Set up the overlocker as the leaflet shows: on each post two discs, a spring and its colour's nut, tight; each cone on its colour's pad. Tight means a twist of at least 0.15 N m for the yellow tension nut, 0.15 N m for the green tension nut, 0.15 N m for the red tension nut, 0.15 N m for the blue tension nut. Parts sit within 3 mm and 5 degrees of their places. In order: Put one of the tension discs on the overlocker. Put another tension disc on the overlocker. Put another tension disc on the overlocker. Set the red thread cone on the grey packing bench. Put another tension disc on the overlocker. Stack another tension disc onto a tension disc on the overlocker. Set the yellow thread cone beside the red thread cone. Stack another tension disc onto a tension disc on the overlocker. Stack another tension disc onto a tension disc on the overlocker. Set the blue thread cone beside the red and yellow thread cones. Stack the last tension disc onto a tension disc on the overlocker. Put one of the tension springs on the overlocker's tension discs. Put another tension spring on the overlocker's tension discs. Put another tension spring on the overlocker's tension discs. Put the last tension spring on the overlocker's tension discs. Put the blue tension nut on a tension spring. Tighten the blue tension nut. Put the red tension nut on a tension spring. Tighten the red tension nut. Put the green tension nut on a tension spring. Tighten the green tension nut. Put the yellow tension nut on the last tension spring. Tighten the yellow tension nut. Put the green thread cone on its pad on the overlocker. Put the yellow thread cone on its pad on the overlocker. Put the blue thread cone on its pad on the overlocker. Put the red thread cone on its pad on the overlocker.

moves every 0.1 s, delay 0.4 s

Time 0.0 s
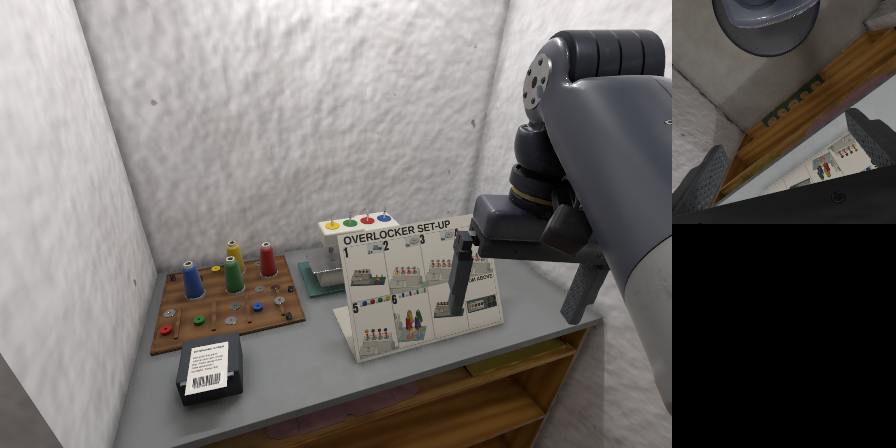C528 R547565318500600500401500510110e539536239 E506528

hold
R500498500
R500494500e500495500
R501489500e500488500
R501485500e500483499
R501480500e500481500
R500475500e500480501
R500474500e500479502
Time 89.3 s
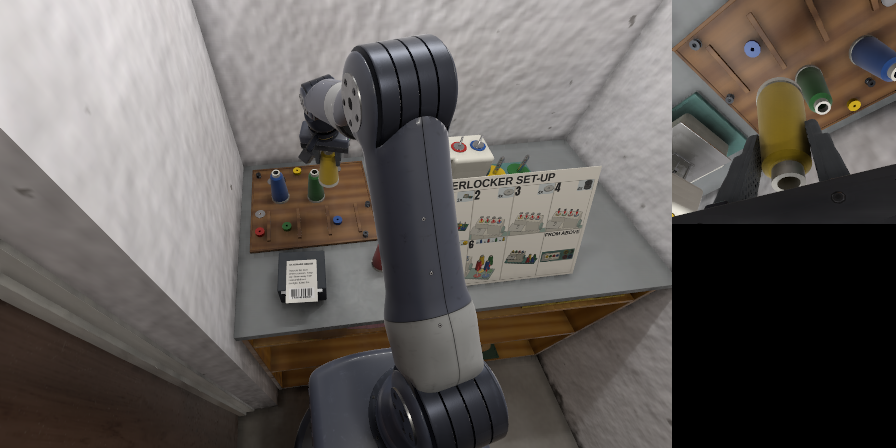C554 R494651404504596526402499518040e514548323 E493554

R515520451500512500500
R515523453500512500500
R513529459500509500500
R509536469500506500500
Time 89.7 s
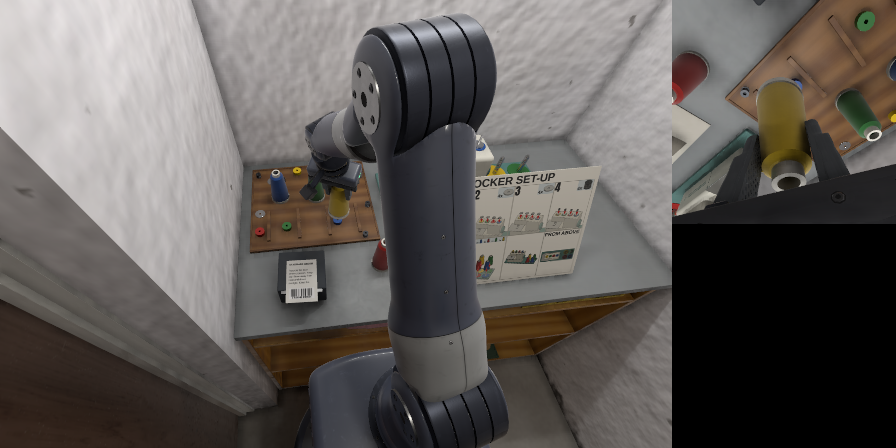C554 R501656381510596525407500536040e516540312 E493554

R506543482500504500500
R503543495
R501534501
R501522501
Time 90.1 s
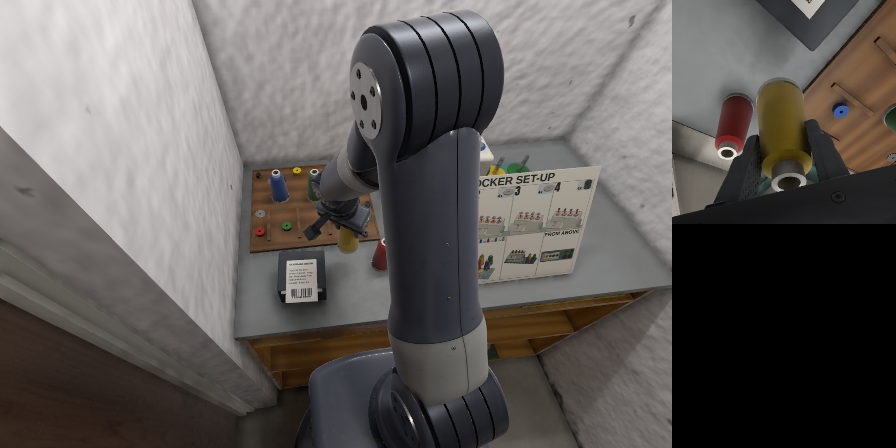C554 R507668362513596524413500550040e516538309 E493554

R501510500
hold
hold
hold
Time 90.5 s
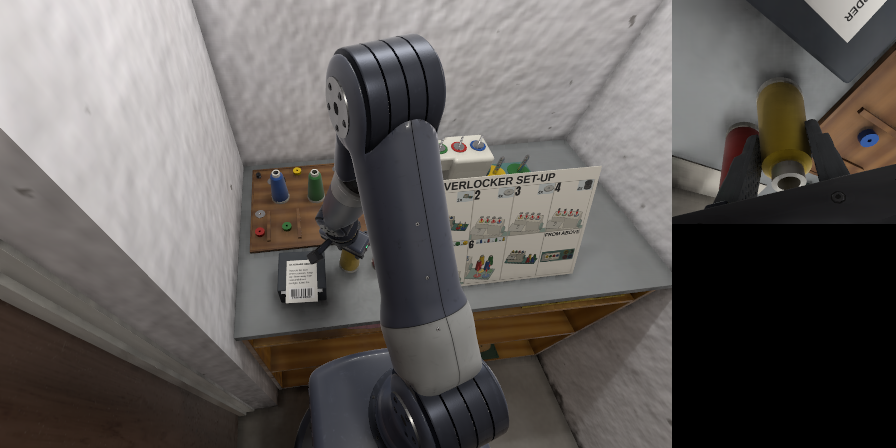C554 R508685359514596523415500552040e510547320 E493554

R500500499
R500502499
R501503500
R501503500
R500503500
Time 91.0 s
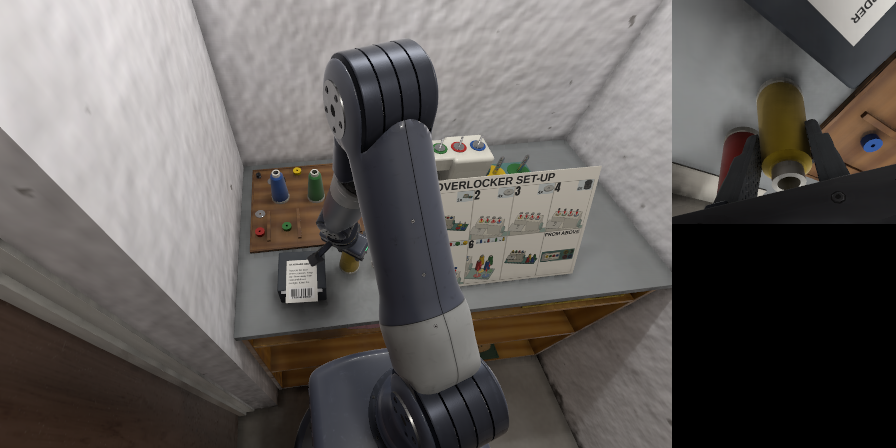C554 R508686360514596523415500552040e509549322 E493554

R500503500
R501499499
hold
R501499500
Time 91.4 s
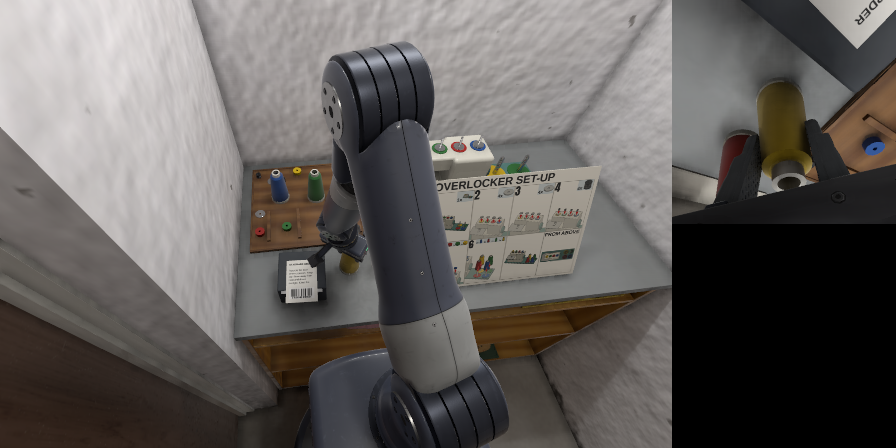C554 R508688360514596523415500552040e509550324 E493554

hold
hold
hold
R501499499500500500517
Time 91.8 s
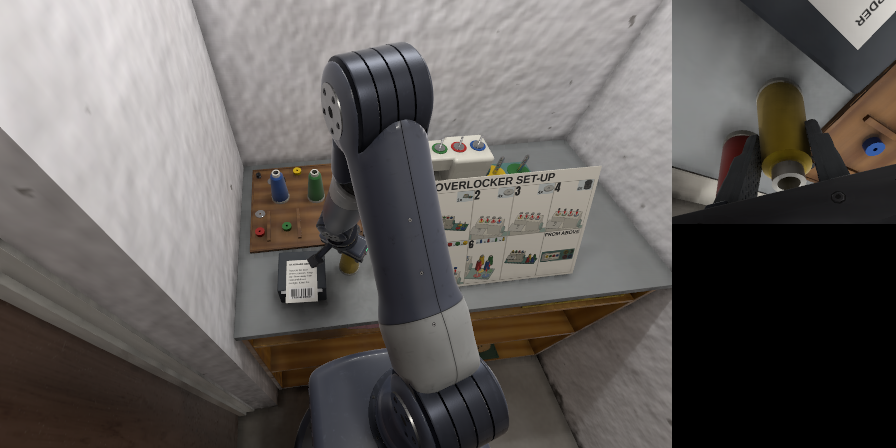C554 R508688360514596523415500552040e509551324 E493554

R501500499
hold
hold
R500499500
hold
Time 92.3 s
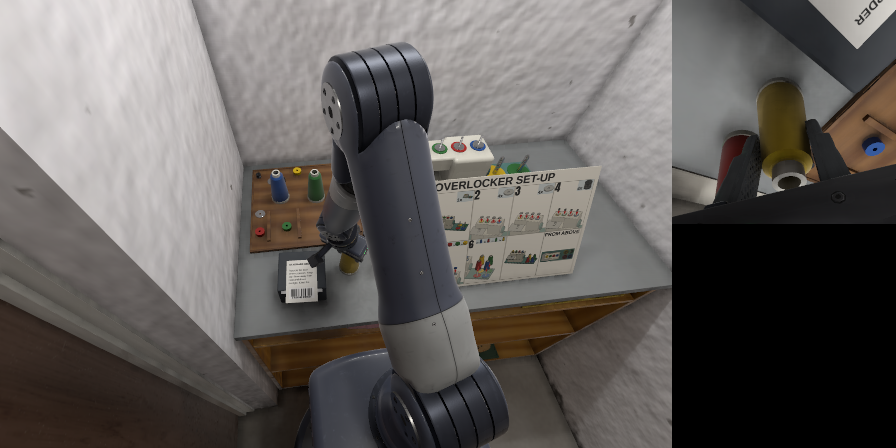C554 R508688360514596523415500552046e509551324 E493554

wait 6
R500491499
R500479500
R501465501
R501458506500499500484
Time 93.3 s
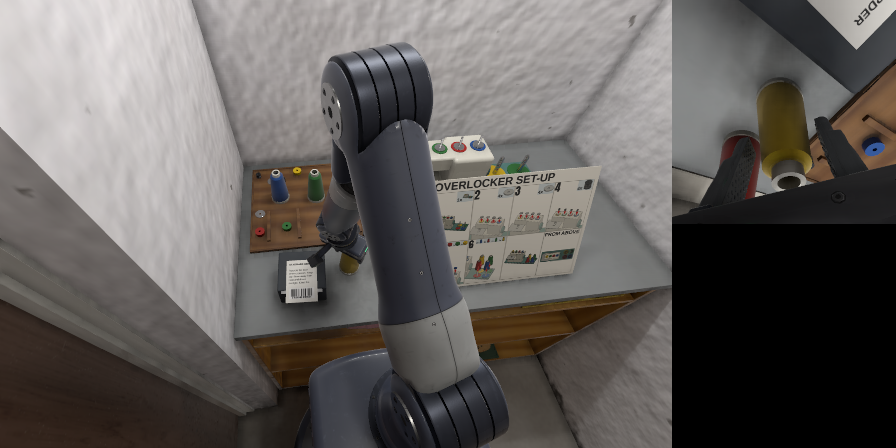C554 R507688360514596523415500552057e509551324 E493554

R499469524501496500500
R497486545501492500500
R497498554501489500500
R497502555501488501500
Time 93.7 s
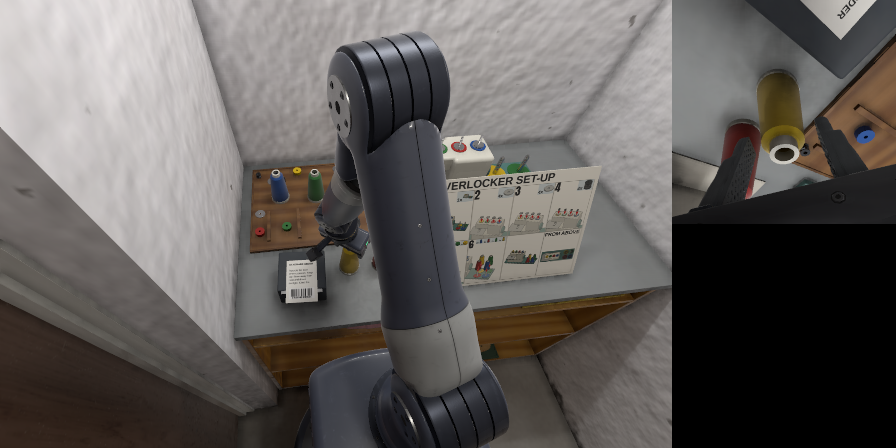C554 R507677361514596524414500552057e513542314 E493554

R496504554502487501500
R496506554503487500500
R496507555503487500500
R496507555503486500500
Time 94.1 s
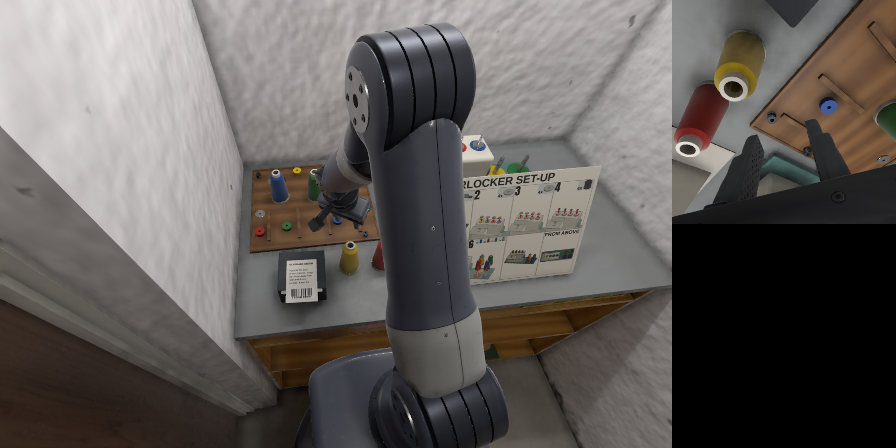C554 R506671377511596526409499542041e515544318 E493554

R496508554503486500500
R495509554504487500500
R495511555504487499500
R496512555504487499500
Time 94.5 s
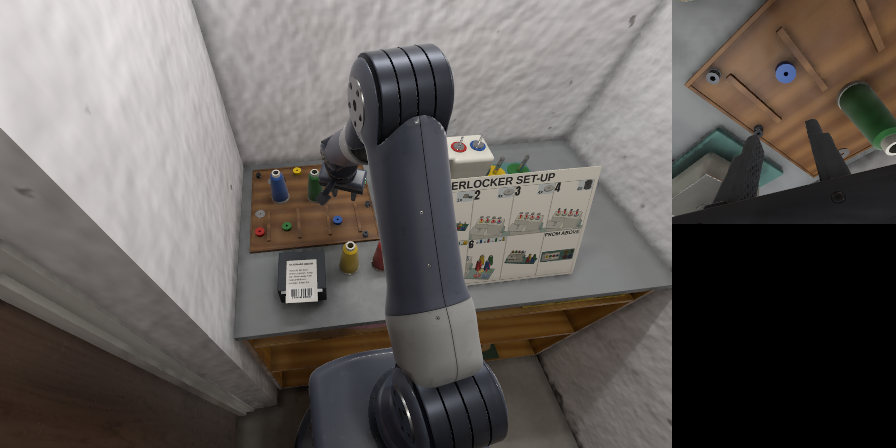C554 R504674401505595530403498524041e516554330 E493554

R495514553504487499500
R495517552504487499500
R495521548504488500500
R496523539504491500500
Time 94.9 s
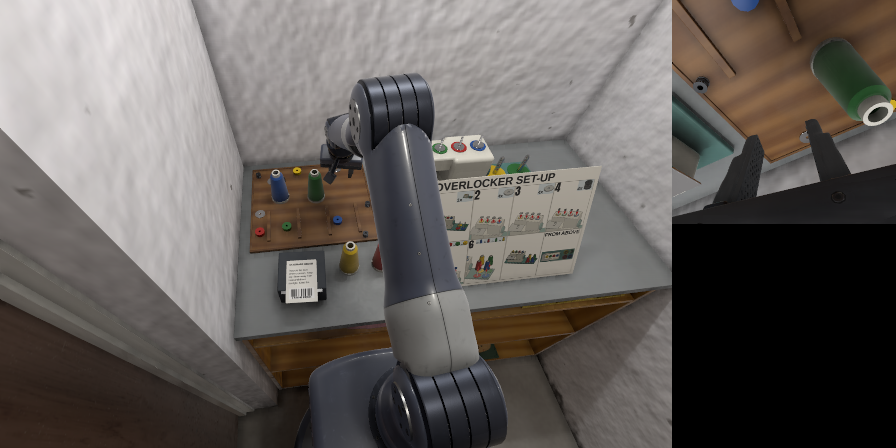C554 R501678425499594534400498504041e516569341 E493554

R497522525503495499500
R499518510502498500500
R500509502
R501502500
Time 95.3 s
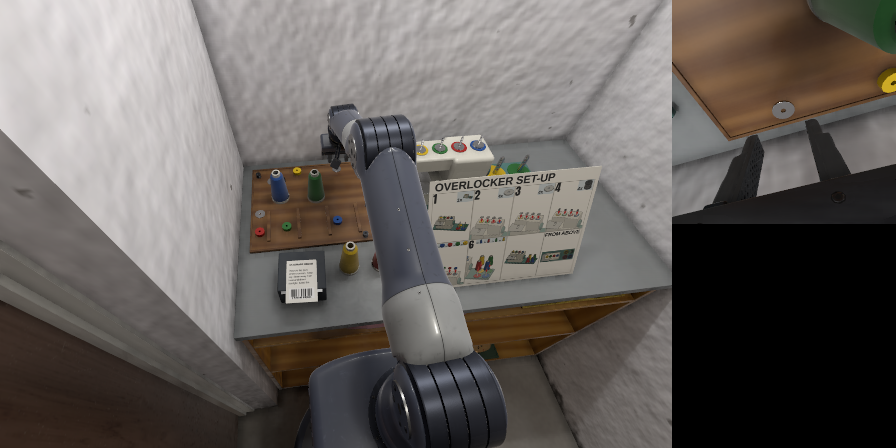C554 R499686448493592538401499485041e517593351 E493554

hold
R501500499
R501501499
R500506499
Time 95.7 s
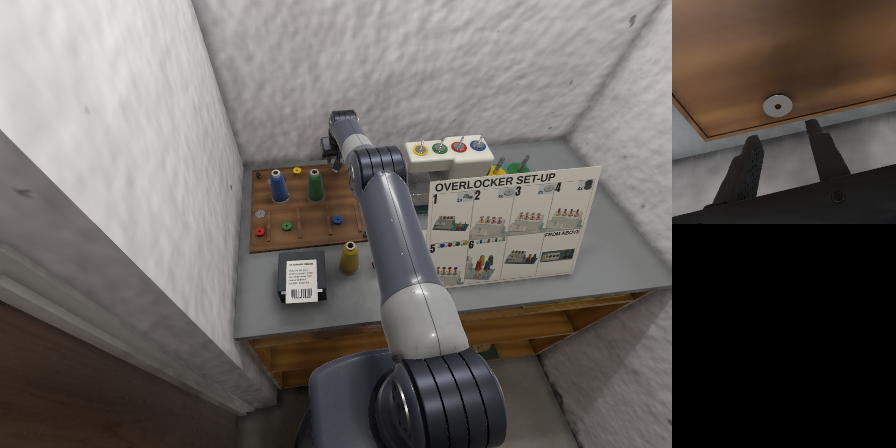C554 R498694455491591539402499480041e517609354 E493554

R500513500
R500517500
R501516499
R500511499
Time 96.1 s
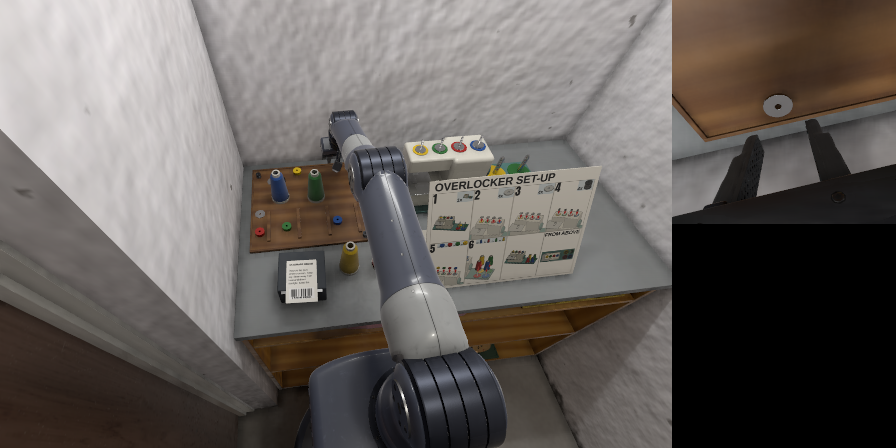C554 R498694455491591540402500480041e517609354 E493554

R500506499
R500503499
hold
hold
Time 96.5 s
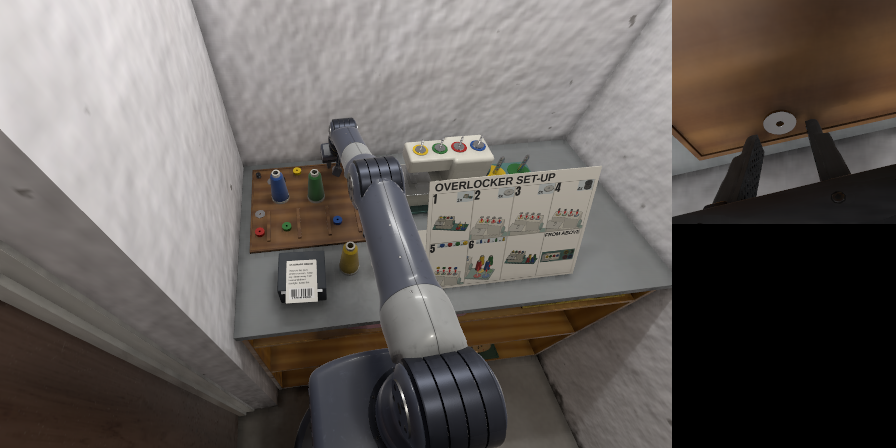C554 R498701455491591540402500480041e517616354 E493554

R501502499500500500460
R501501499500500500460
R501502499500500500462
hold
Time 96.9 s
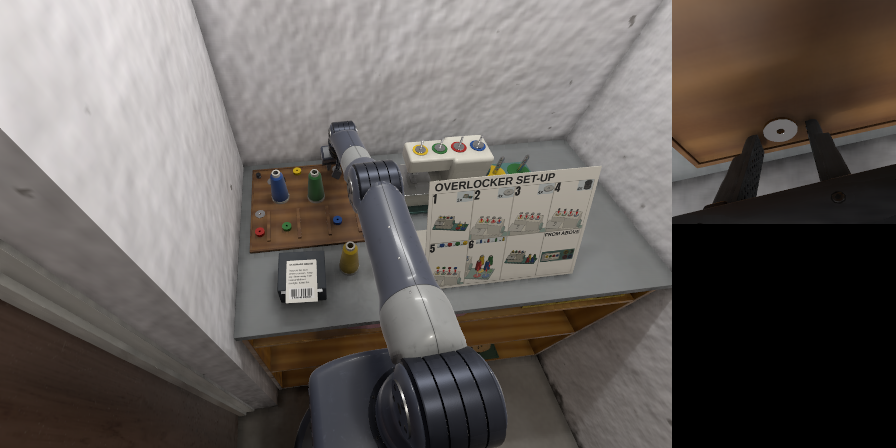C554 R498702455492591540402500480041e517617355 E493554

hold
hold
hold
hold
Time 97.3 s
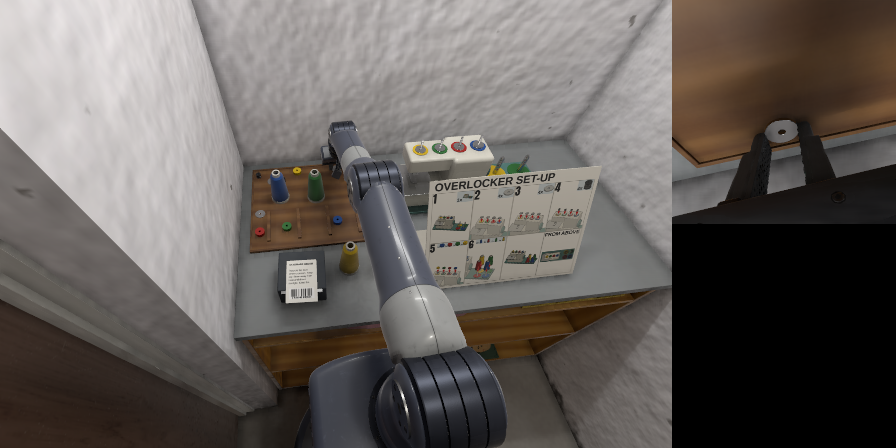C554 R498702456492591540402500480027e517617355 E493554

R500493499
R501484499
R503469503
R509460505
R521459506
R533462506
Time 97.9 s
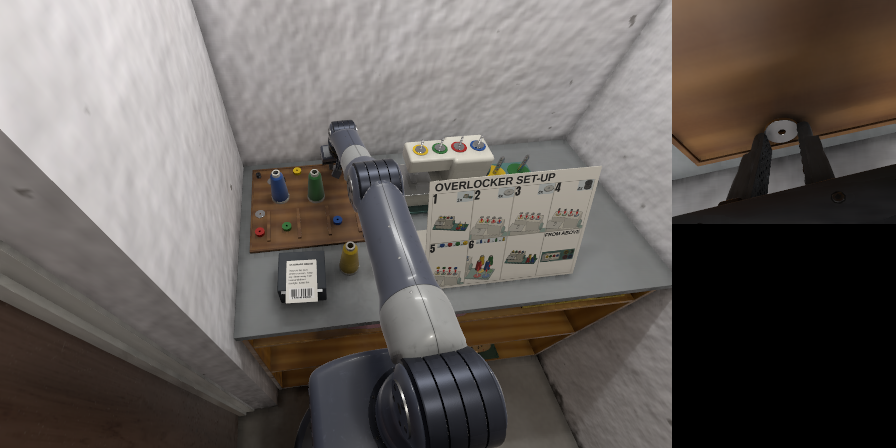C554 R498700455492591540402500480026e517617354 E493554

R539464503500501500500
R542465498
R544467494500501500500
R545470493
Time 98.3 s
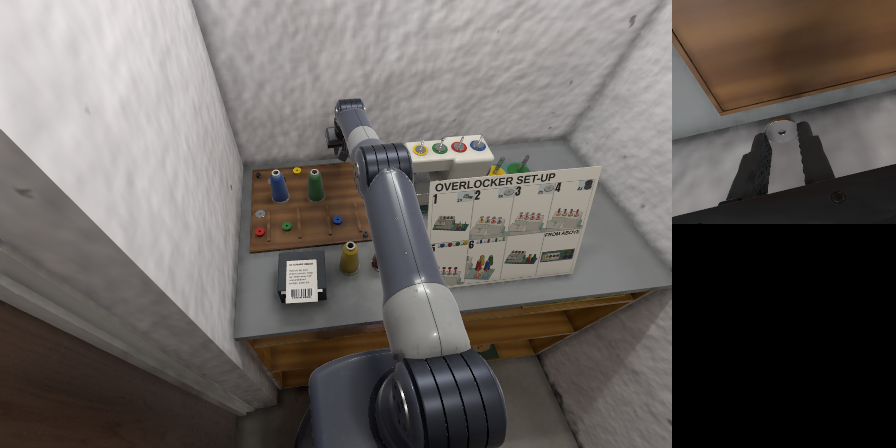C554 R504685458492591540402500480026e520607354 E493554

R545471492499501500500
R546472491
R545473490500501500500
R546474489
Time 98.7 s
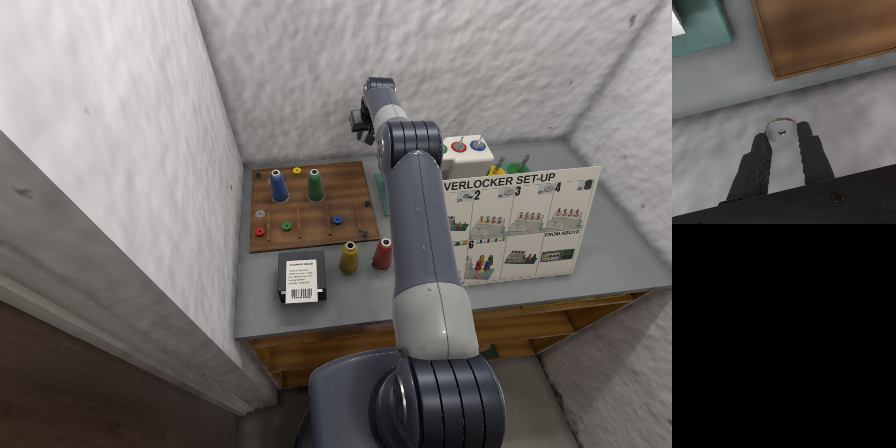C554 R522670458492591540402500481026e529594353 E493554

R545475487500501500500
R546476485
R546477483
R546478481500501500500
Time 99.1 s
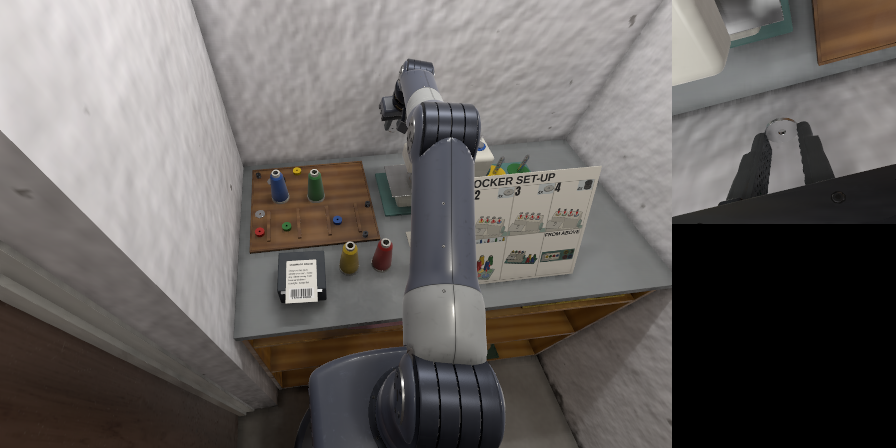C554 R542658454493591540402500482026e539583350 E493554

R546481479
R545484477500501500500
R540493474
R533501472
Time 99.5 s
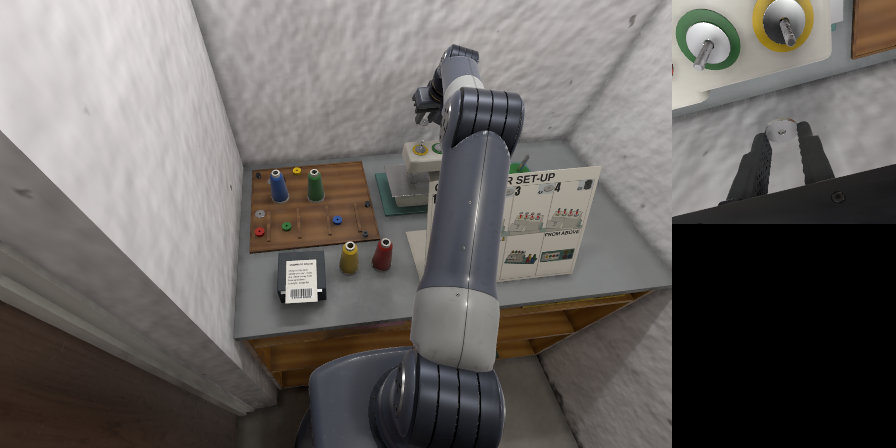C554 R563648448493591540401500483026e549574344 E493554

R519507479
R507510487
R500507494
hold
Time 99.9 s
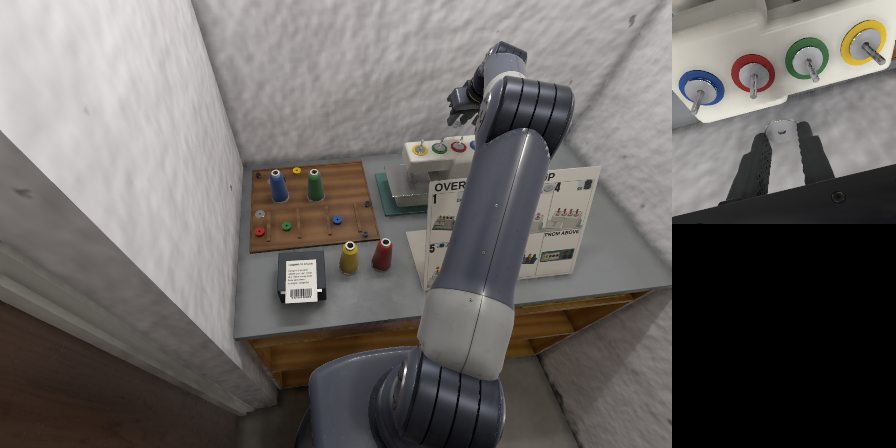C554 R581644438493591541401499484026e558567338 E493554

R500499499
hold
hold
R499501499
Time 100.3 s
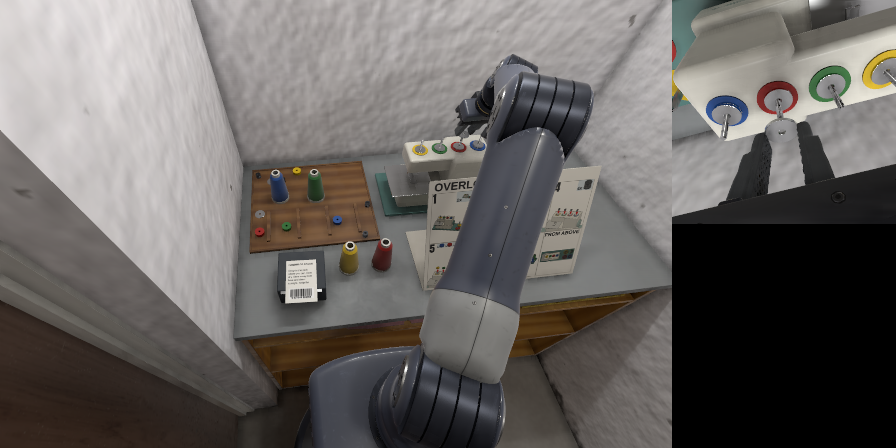C554 R585647433493591540401500484026e560564335 E493554

R499504500
R499504500
R499502500
hold
R499500499
R500501498500501500500
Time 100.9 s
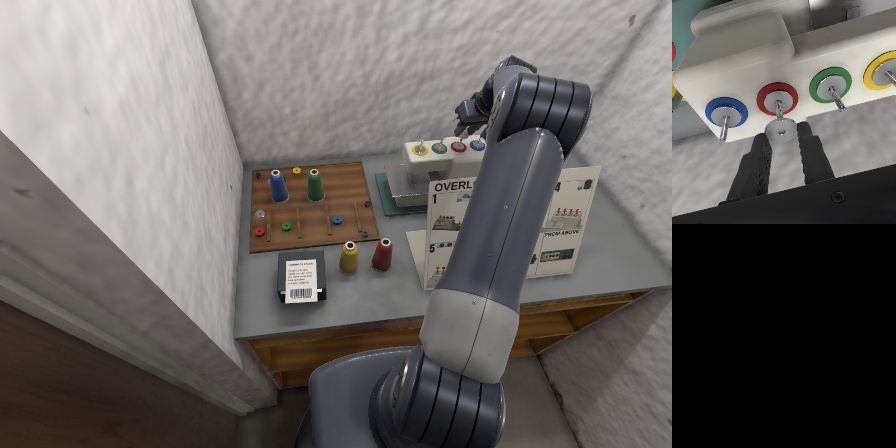C554 R585648433493591540401500484026e560565335 E493554

hold
R501500499
R501499500
R501501500
R500502500
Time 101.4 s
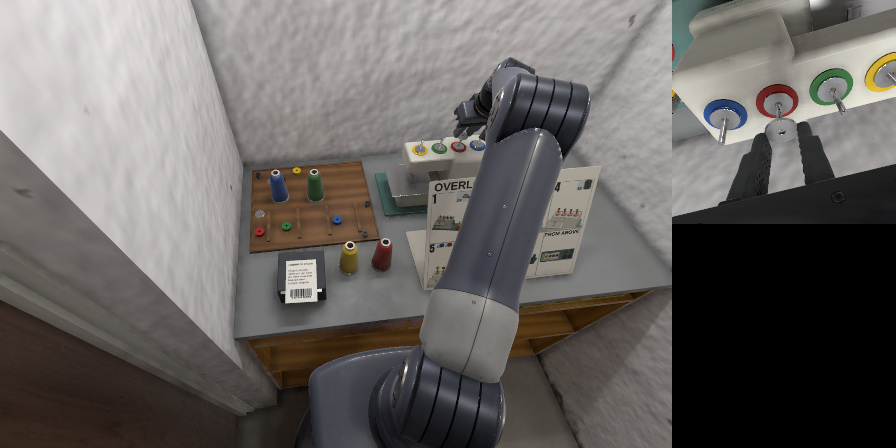C554 R585649433494591540401500485026e560565336 E493554

R500503500
R500504500
R500505499
R500505500
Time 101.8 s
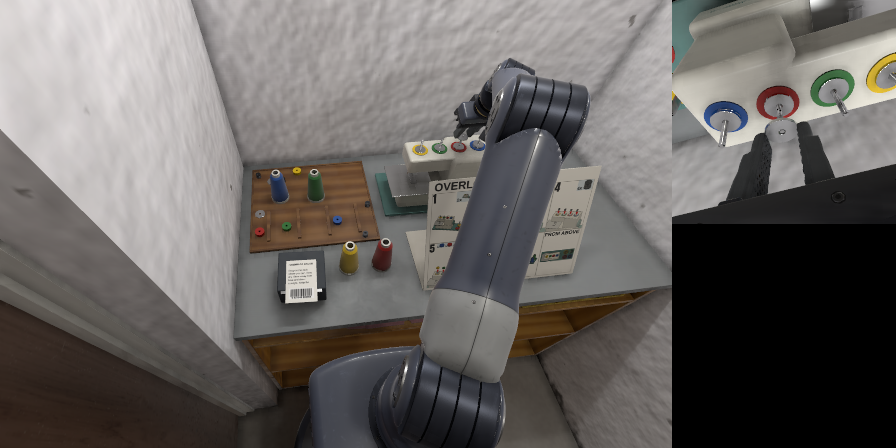C554 R585649433494591540401500485026e560566336 E493554

R500504500
R500504499
R500505499
R500505499
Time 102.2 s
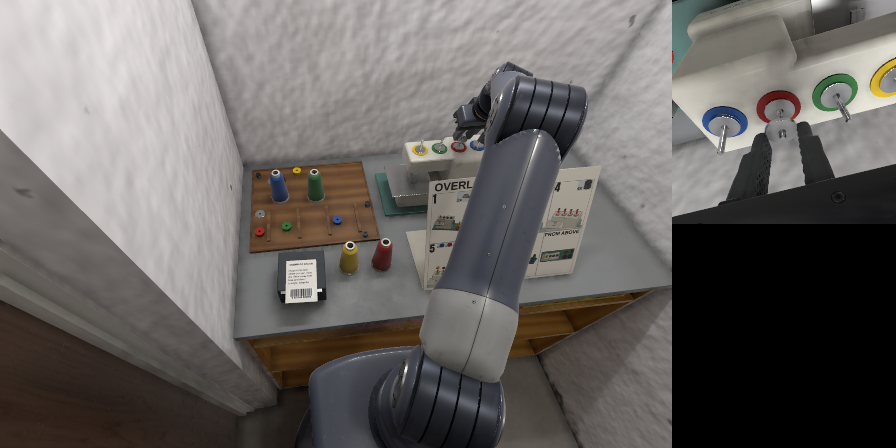C554 R585652433494591540401500485026e561566336 E493554

R500504499
R500504499
R500504499
R500503499
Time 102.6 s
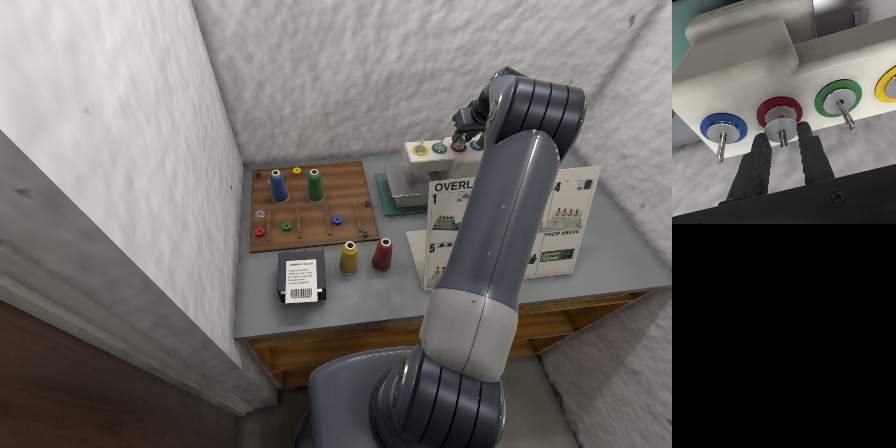C554 R585654433494591540401500485026e561567337 E493554

R500502499
hold
hold
R500499499500500500516
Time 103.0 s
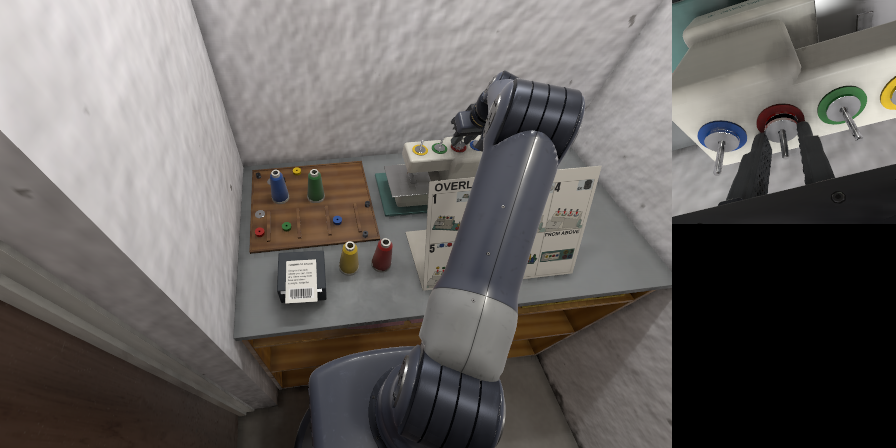C554 R585656433494591540401500485026e561568337 E493554

hold
hold
hold
hold
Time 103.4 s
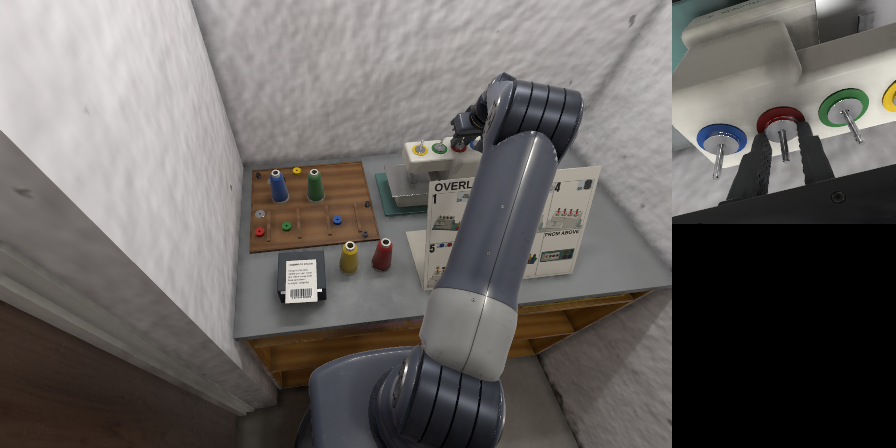C554 R585657433494591540401500485027e561568337 E493554

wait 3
R499499499
hold
hold
R500497498
R499490497
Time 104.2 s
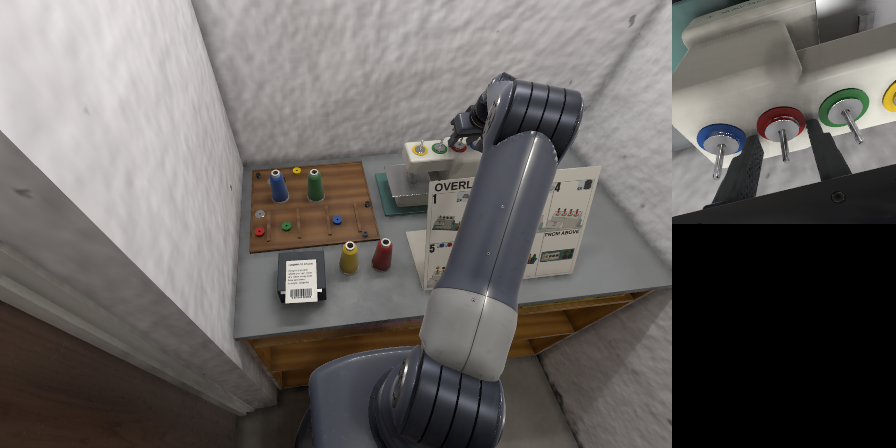C554 R585657433494591540401500485042e561568337 E493554

R497481496500499499500
R490472489499497498500
R480469482499495498500
R465475479498491496500
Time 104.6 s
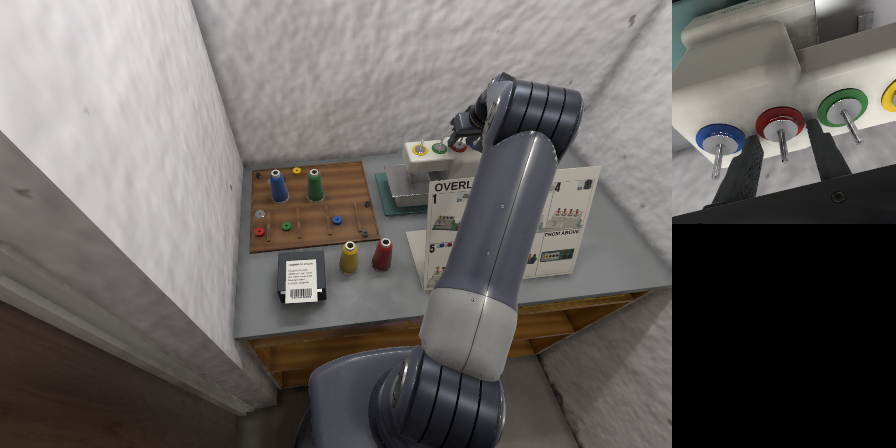C554 R585656433494591540401500485042e561568337 E493554

R454486479497488495500
R450496481496486494500
R449501481496485494500
R448506483496485494500
